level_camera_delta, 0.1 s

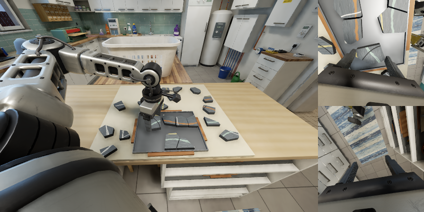R 422 299 -98, 0 100 0, 15 0 99, 80. L -22 343 311, 1 100 1, -39 1 -92, 85. Base. Head 38 40. Camera 411, 0 64 77, 100 0 0

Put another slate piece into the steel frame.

R500500500 L509502446499514500489 B500500500 E500500
